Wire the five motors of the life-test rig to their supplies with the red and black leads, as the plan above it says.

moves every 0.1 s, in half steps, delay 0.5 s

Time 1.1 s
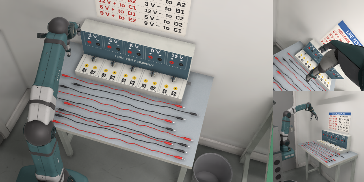C556 R433774489499600500516500599096t515488623i521606624m504606625e420756379

hold
R500496500
R500490500e500490500
R500480500e500478500
R500470500e500466497
R500460500e500460500
R500452500e500458503
R501448498e502460504
R500454500e500460503
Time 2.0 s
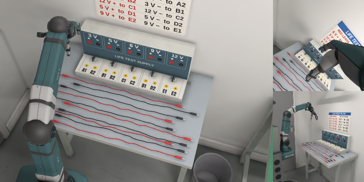C556 R433772489499600500516500599096t515488623i521606624m504606625e420756379

R500456500e500460503
R500460500e500460500
R500460500e500460500
R500462500e500458500
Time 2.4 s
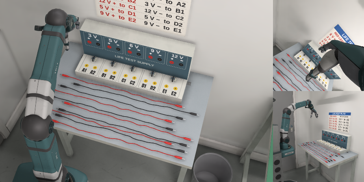C556 R433763489499600500516500599096t515488623i521606624m504606625e420748379

R500460500e500458500
R500460500e500458500
R500458500e500458500
R500456500e500458500
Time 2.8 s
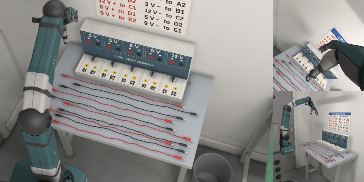C556 R433753489499600500516500599096t515488623i521606624m504606625e420739380

R500456500e500458500
R502460501e500458500
R502458501e500458500
R500458500e500458500
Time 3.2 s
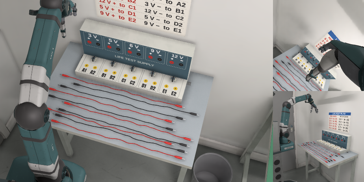C556 R433745489499600500516500599096t515488623i521606624m504606625e420730380

R500458500e500458500
R500460500e500458497
R500458500e500458497
R501458498e500458500
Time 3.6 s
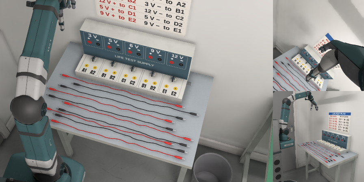C556 R433735489499600500516500599096t515488623i521606624m504606625e420721380

R500460500e500460500
R500468500e500460497
R500478500e499462494
R500486500e499478494
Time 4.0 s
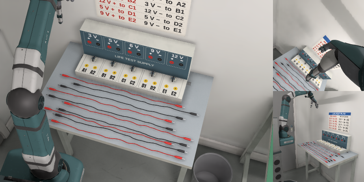C556 R433726489499600500516500599096t515488623i521606624m504606625e420712380

hold
hold
hold
B493500493
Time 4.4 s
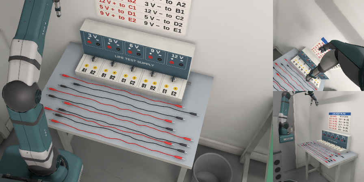C556 R433718489499600500516500599096t515488623i521606624m504606625e420703380

B480500479
R500496493 B465501463
R501494488 B453502451
B445503443
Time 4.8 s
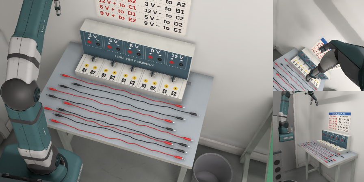C556 R433717489499600500516500599096t515488623i521606624m504606625e420700379

R501500498 B442503441
B445503444
B452502451
B463502462
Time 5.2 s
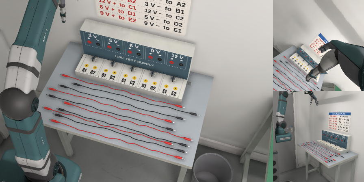C556 R441717477499600500524500597096t515488623i521606624m504606625e420700371

R500502507 B476501476
B492500490
R501502506 B504500490
B513500477
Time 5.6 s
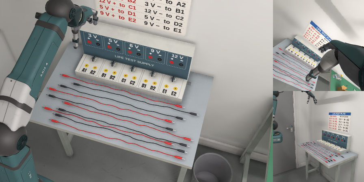C556 R456717447499600500540500591096t515488623i521606624m504606625e417700347

B519500460
R506500499 B525499446
B530499436
B533498430
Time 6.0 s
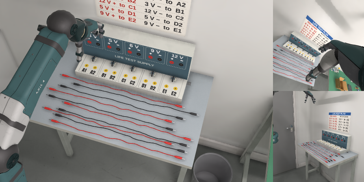C556 R461717436499600500546500589096t515488623i521606624m504606625e414700336

B534498427
B534498427
B533498432
B529498439
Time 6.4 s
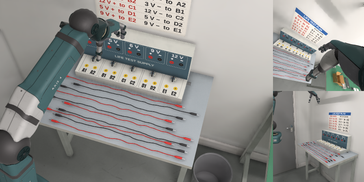C556 R480717435500600500557500582096t515488623i521606624m504606625e420700341

B524499450
B517499464
B510500478
R496498499 B504500495
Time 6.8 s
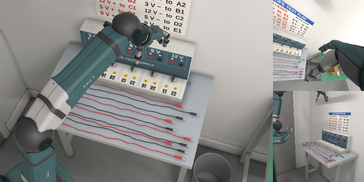C556 R513717428499600500573500568096t515488623i521606624m504606625e434700349

B503500510
B506500525
R500500503 B511500538
B514500550
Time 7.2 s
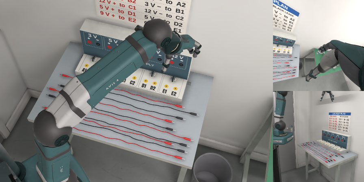C556 R533717420499600500582500558096t515488623i521606624m504606625e445700352

B517501560
R497500500 B519501568
B521501572
B521501574
